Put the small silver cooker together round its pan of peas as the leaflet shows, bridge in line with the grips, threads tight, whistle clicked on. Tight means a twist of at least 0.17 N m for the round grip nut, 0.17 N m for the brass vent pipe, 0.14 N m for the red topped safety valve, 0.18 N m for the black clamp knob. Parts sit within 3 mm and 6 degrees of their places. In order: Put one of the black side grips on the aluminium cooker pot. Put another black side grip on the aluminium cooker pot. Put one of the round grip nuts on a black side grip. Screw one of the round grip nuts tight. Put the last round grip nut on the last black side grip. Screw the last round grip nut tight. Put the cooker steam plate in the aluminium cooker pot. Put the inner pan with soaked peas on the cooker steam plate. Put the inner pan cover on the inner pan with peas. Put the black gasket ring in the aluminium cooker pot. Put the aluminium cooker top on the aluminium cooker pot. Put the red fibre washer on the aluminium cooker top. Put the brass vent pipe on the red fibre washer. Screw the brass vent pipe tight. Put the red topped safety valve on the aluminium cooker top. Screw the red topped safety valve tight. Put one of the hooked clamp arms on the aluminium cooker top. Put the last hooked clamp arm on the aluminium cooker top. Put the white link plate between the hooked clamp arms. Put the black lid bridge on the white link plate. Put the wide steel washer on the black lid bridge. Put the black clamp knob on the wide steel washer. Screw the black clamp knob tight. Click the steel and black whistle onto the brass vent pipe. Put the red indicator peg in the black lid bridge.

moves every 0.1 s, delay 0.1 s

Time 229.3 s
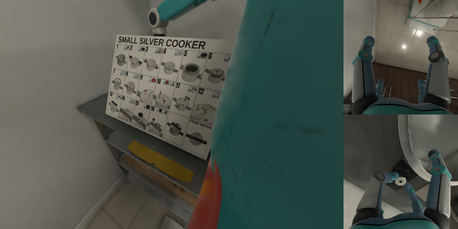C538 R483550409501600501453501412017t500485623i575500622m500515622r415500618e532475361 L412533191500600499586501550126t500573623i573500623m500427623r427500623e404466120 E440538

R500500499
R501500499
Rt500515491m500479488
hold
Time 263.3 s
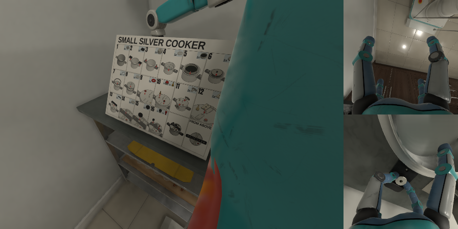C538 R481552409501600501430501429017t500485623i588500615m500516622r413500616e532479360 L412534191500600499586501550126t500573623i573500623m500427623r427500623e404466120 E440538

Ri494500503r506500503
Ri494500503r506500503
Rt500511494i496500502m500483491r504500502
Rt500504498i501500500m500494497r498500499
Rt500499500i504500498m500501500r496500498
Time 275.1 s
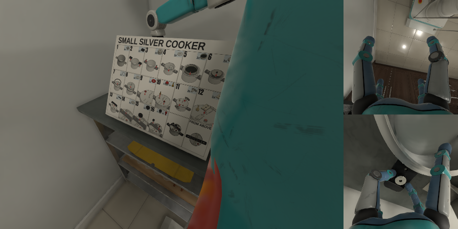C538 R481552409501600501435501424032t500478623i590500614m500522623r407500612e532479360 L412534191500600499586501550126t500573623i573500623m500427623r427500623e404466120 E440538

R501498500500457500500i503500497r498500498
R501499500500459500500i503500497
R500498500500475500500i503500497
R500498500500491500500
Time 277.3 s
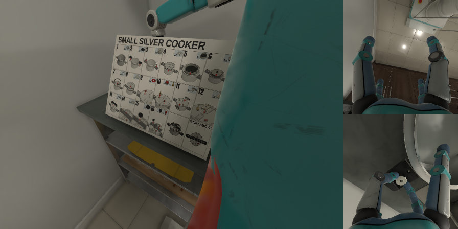C538 R481552409501600501452502413017t500485622i587500616m500516622r413500616e532479360 L412534191500600499586501550126t500573623i573500623m500427623r427500623e404466120 E440538

R501498500500533501500r506500503
R501498499500521501500r506500503
Ri499500501r505500503
Ri498500501r505500503
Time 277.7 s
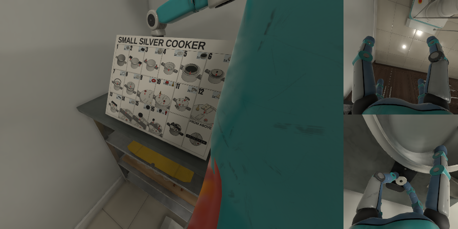C538 R481552409501600501422501437017t500485622i585500618m500516622r420500620e532479360 L412534191500600499586501550126t500573623i573500623m500427623r427500623e404466120 E440538

hold
Rt500511495i499500500m500484492r502500501
Rt500504499i503500498m500494498r499500499
Rt500499500m500501500r497500499
Rt500498500m500502500
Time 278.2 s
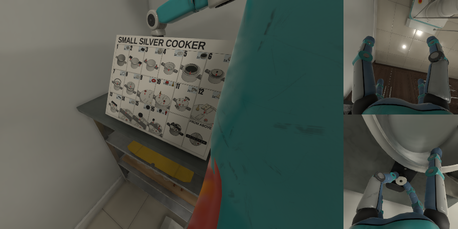C538 R481552409501600500423501437018t500485623i580500621m500516623r424500622e532479360 L412534191500600499586501550126t500573623i573500623m500427623r427500623e404466120 E440538

R501498500t500497499m500503499
Rt500496499m500504499
Rm500503500r500500499
Ri505500497r497500497
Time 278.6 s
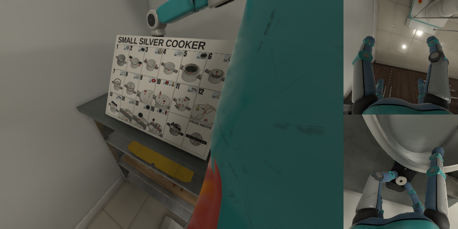C538 R481552409501600500423501437025t500481622i582500619m500519622r421500621e532479360 L412534191500600499586501550126t500573623i573500623m500427623r427500623e404466120 E440538

R500498500500499500500t500498501i510500493m500502501r490500493
R500499500500493500500i508500494r489500493
R501499499500484500500t500498501r488500492
R502499499500471500500i505500496r491500493
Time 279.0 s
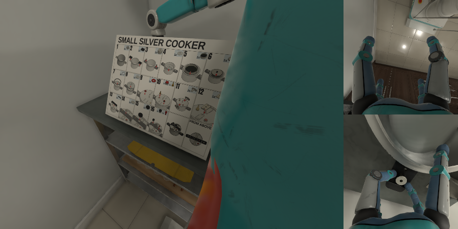C538 R481552409501600500428501431030t500478623i589500615m500522623r412500615e532479360 L412534191500600499586501550126t500573623i573500623m500427623r427500623e404466120 E440538

R501498500500461500500i507500495
R500498500500457500500m500501500r496500497e499498500
R501498499500459500500
R501497500501474500500i502500498r499500499
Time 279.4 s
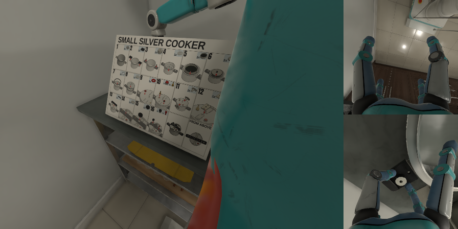C538 R482552409501600501469501405032t500477623i595500610m500522623r405500609e532479360 L412534191500600499586501550126t500573623i573500623m500427623r427500623e404466120 E440538

hold
R501499499500499500500
hold
R500498500
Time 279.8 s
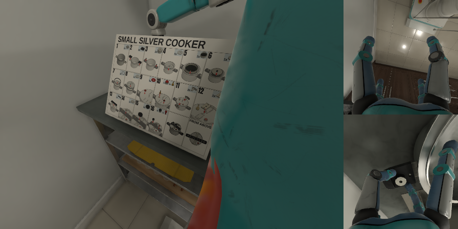C538 R482551409501600502492502400032t500477623i595500610m500523623r404500609e533478361 L412533191500600499586501550126t500573623i573500623m500427623r427500623e404466120 E440538

R500498500500500500500
Rt500505500m500496500
hold
Rt500505500m500496500
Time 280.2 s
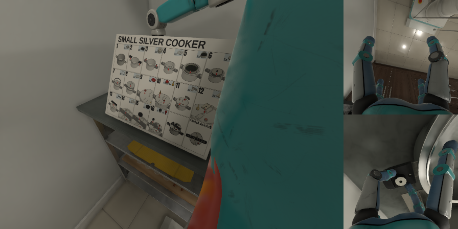C538 R482551409501600501492501400031t500478623i595500610m500522623r404500608e532479361 L412533191500600499586501550126t500573623i573500623m500427623r427500623e404466120 E440538

Rt500505500m500495500
Rt500505500m500495500
Rt500505500m500495500
Rt500503498m500496498
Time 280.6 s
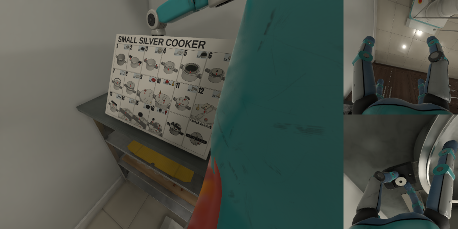C538 R482551409501600501492501400021t500484624i595500610m500518623r404500608e532479361 L412533191500600499586501550126t500573623i573500623m500427623r427500623e404466120 E440538

Rt500509495i499500500m500487493r502500502
Rt500515491i497500502m500480488r504500503
Rt500516491i495500504m500478487r505500504
R501497500500508500500i495500504r505500504
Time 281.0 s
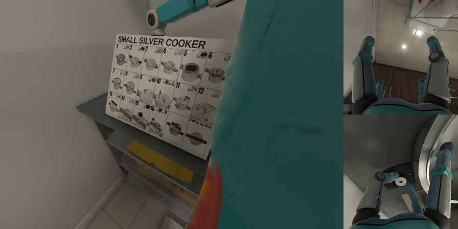C538 R482551409501600501492501400018t500485623i590500613m500516623r406500610e532479360 L412533191500600499586501550126t500573623i573500623m500427623r427500623e404466120 E440538

R501497500500522500500i497500502r505500504
R500497500500532500500i498500501r505500504
R500497499500535500500i498500501r506500504
R500497499500535500500i497500502r506500504
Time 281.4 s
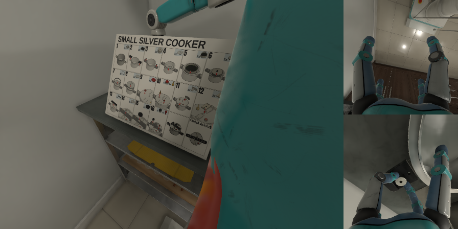C538 R482551409502600501458501409017t500486623i586500617m500516623r412500615e532479360 L412533191500600499586501550126t500573623i573500623m500427623r427500623e404466120 E440538

R500497499500536501500i495500503r506500503e500496500
R500497499501528501500r506500503
R499497499501513500500i497500501r506500503
R500497499500503500500
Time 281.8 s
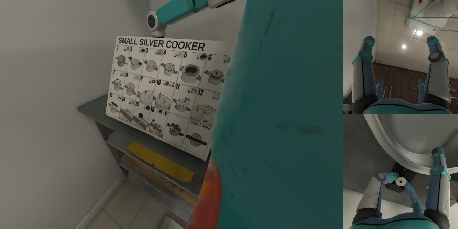C538 R484549411501600501423502436017t500486623i581500620m500516622r419500619e535476362 L415531192500600499586501550126t500573623i573500623m500427623r427500623e407463122 E440538

Ri498500501r503500502
Ri496500502r503500502
hold
hold
R499496499
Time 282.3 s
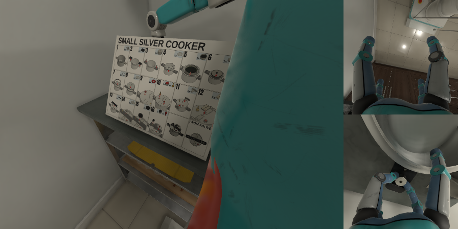C538 R484549411501600501423501436017t500486623i577500621m500516622r423500621e535476362 L415531193500600499586501550126t500573623i573500623m500427623r427500623e407463122 E440538

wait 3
Rt500508496m500489495
Rt500501500m500499500
Rt500498500m500501500
Rt500498500m500503500
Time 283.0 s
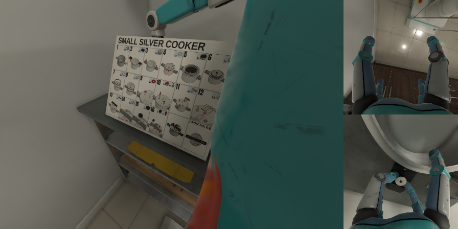C538 R484549410501600501423501436019t500485623i576500622m500516623r424500622e535476362 L415531192500600499586501550126t500573623i573500623m500427623r427500623e407463122 E440538

Rt500497499m500504499
Rt500495499i506500497m500505499r494500497
Ri512500493m500504500r488500493
Ri514500491r486500492
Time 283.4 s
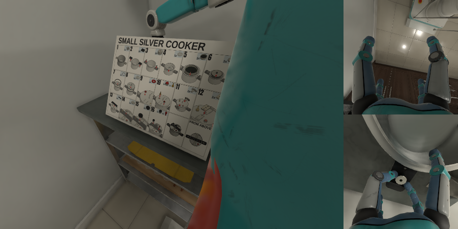C538 R483548411501600501423501436026t500481623i577500621m500520622r423500621e535475363 L415531193500600499586501551126t500573623i573500623m500427623r427500623e407463122 E440538

R501499499500496500500i511500493r489500493
R501499499500489500500i510500493r490500493
R500499499500478500500r495500496
R500498500500466500500i504500497
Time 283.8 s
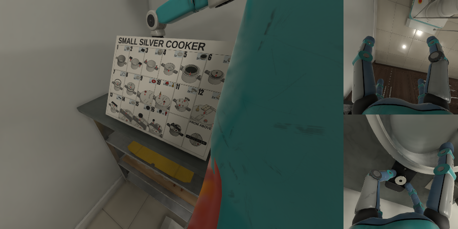C538 R483549410501600501428501431031t500478623i592500612m500522623r409500613e535476363 L415531193500600499586501551126t500573623i573500623m500427623r427500623e407463122 E440538

R501498500500459499500r497500497
R501499500500456499500r497500498
R500499500500466500500
R500498500500483500500
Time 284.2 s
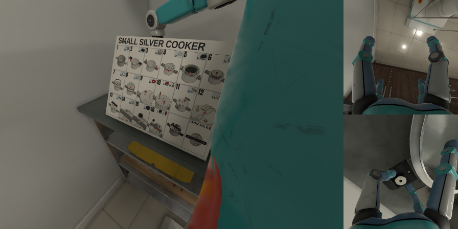C538 R484549410501600501484501401031t500478623i596500609m500522623r406500610e535477362 L415531193500600499586501550126t500573623i573500623m500427623r427500623e407463122 E440538

hold
hold
hold
hold
hold
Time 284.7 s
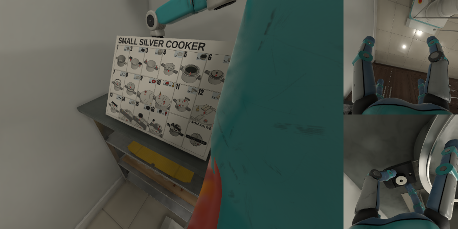C538 R484549410501600501492502400031t500478623i596500609m500522623r404500609e534477362 L415531193500600499586501550126t500573623i573500623m500427623r427500623e407463122 E440538

R501499500
hold
R501499500
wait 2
Rt500503501m500497501
Rt500504501m500496501
Rt500504500m500495500
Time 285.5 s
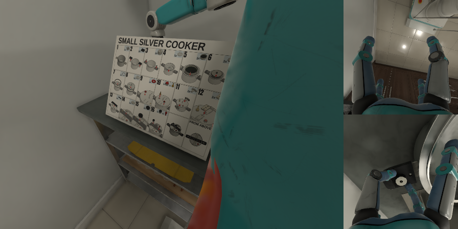C538 R484549411501600501492502400029t500479623i596500609m500522623r404500609e534477362 L415531193500600499586501551126t500573623i573500623m500427623r427500623e407463122 E440538

Rt500505500m500494500
Rt500506500m500494500
Rm500499500
Rt500501499m500496498
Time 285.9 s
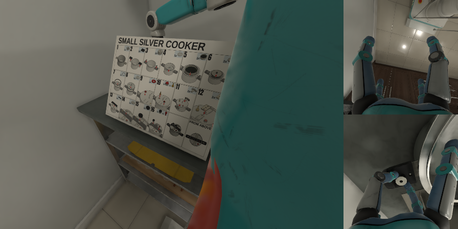C538 R484549410501600501492502400020t500484624i596500609m500517624r404500609e534477362 L415531193500600499586501550126t500573623i573500623m500427623r427500623e407463122 E440538

Rt500507496i498500501m500488494r502500502
Rt500512493i496500504m500479489r505500504
Rt500516491i495500504m500475485
R501498500500503500500i495500504m500476486r505500504
R501498500500515501500i495500504r505500504
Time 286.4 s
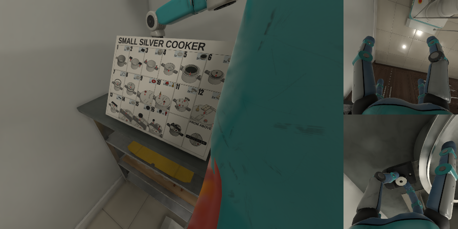C538 R484549410501600501492501400017t500486623i592500612m500516623r408500612e534477362 L415531193500600499586501550126t500573623i573500623m500427623r427500623e407463122 E440538

R500498500500528501500i495500504r505500504e499496501
R500497500500534500500i494500504r506500504
R501497500500535500500i494500504r506500504
R501498500500536500500i495500503r506500504
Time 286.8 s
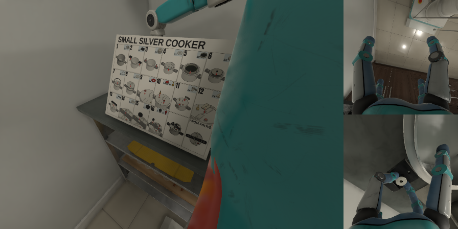C538 R481552409501600501452501412017t500486623i586500617m500516623r414500616e532479360 L412533191500600499586501550126t500573623i573500623m500427623r427500623e404466120 E440538

R500498499500533500500i495500503r506500503
R500498499500521500500
hold
Ri497500501r503500502
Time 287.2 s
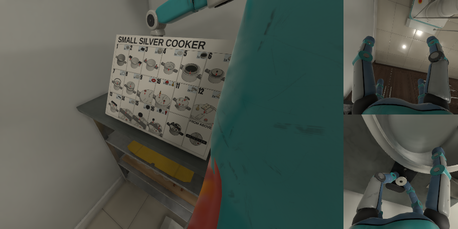C538 R481552409502600500422501437017t500486623i581500620m500516623r421500620e532479360 L412533191499600499586501550126t500573623i573500623m500427623r427500623e404466120 E440538

Rr504500502
hold
Ri497500501r501500500
Rr501500500
R499497499
hold
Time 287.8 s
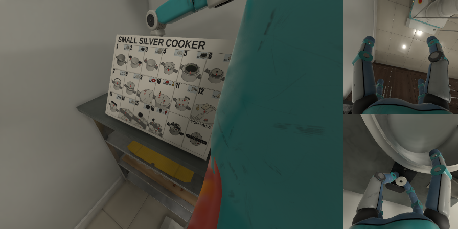C538 R481552409502600500423501437017t500485623i576500621m500515623r425500622e532479360 L412533191500600499586501550126t500573623i573500623m500427623r427500623e404466120 E440538

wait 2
Rt500508496m500488494
Rt500501500m500499500
Rt500499500m500501500
Rt500498500m500503500
Rt500497499m500504499
Rt500495499i506500497m500506499r494500497
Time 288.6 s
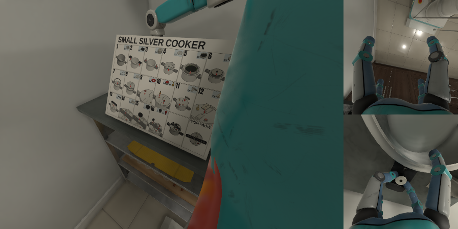C538 R481551409501600500423501437021t500483624i576500621m500517624r425500622e531479360 L412533191500600499586501550126t500573623i573500623m500427623r427500623e404466120 E440538

Rt500495500i513500493m500505500r487500493
Ri514500492r486500492
Ri513500491r487500491
Ri509500493r490500493
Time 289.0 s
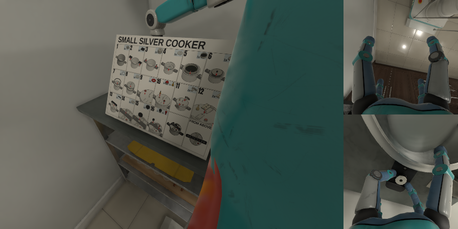C538 R481551409501600500423501437032t500478623i586500616m500522623r415500617e531479360 L412533191500600499586501550126t500573623i573500623m500427623r427500623e404466120 E440538

R502499499500496500500i506500495r493500495
R502499499500489500500i504500497r496500496
R501498500500478500500
R501497500500465500500
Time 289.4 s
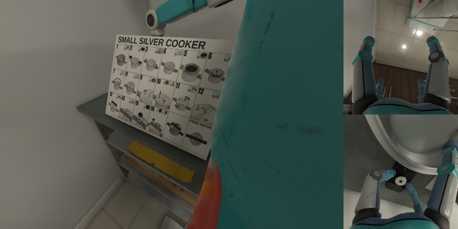C538 R481552408501600500428501431032t500477623i595500609m500523623r404500609e532479360 L412533191500600499586501550126t500573623i573500623m500427623r427500623e404466120 E440538

R501498499500458500500r497500497
R501498499500457500500r497500497e501497500
R500498499500466500500
R500497500500483500500
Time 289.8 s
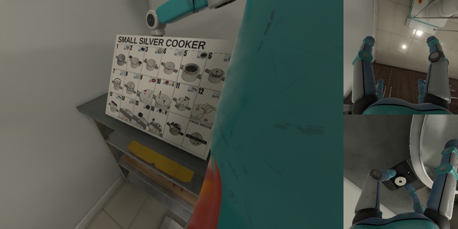C538 R481552408501600501477501403032t500477623i596500609m500523623r407500611e532479360 L412533191500600499586501550126t500573623i573500623m500427623r427500623e404466120 E440538

hold
hold
hold
Rt500506500m500495500
hold
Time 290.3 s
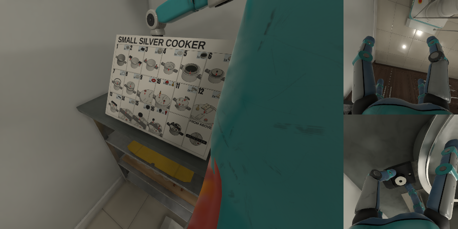C538 R481551408501600501492501400032t500477623i596500609m500523623r408500612e532479360 L412533191500600499586501550126t500573623i573500623m500427623r427500623e404466120 E440538

Rt500506500m500495500
Rt500506500m500495500
Rt500506500m500495500
Rt500501500m500495500
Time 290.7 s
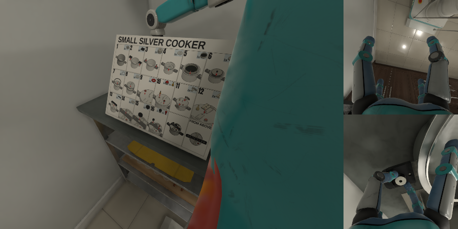C538 R481551408501600501491501400021t500483624i596500609m500518623r408500612e532479360 L412533191500600499586501550126t500573623i573500623m500427623r427500623e404466120 E440538

R500498499500508500500t500505497m500494497
R501499499500522500500t500511494i498500502m500485492r499500499
R501499499501532500500t500517490i495500504m500478486r501500501
R500498499501535500500t500517490i495500504r504500503
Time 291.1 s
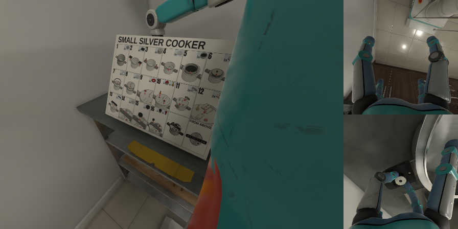C538 R481551408501600501477501403018t500484624i596500609m500516623r408500612e532479360 L412533191500600499586501550126t500573623i573500623m500427623r427500623e404466120 E440538

R500498499500535501500t500518490i495500504m500478487r504500503
R500498499500536501500i495500504r504500503
R500498499500528500500t500517491i495500504r505500503
R500498500500513500500i494500504
